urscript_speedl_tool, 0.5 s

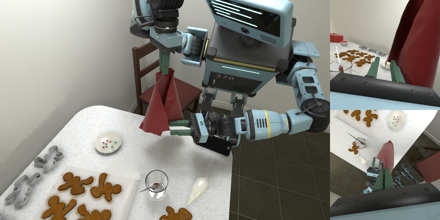R 8 332 516, 0 99 -10, -48 9 87, 2. L 49 546 454, -100 -3 -8, -8 0 100, 30. Camera 722, 2 70 71, 100 -4 0

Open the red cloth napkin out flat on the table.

speedl(in_tool([0.000, 0.000, 0.000, 0.00, 0.00, 0.00]), a=5) # right
rq_move(248) # right
speedl(in_tool([-0.001, 0.000, 0.048, 0.00, 0.00, 0.00]), a=5) # left
rq_move(185) # left
